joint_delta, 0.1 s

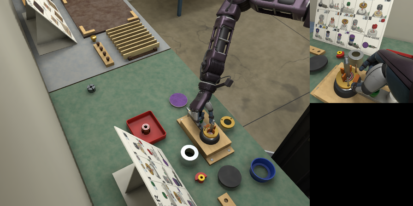R joints 78 71 -119 105 47 -3 77, 450 -221 83, -2 58 -81, 100 3 0, 19, tips 13 17 104, 13 62 105, 5 36 63, -8 34 56, -18 33 50. Torso joints 796. Base. Camera 873 152 861, -31 -54 -78, -87 50 0

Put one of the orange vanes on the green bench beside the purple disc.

R484499512494497506502500t500500501m500501500r500499499l500501500 B500500500
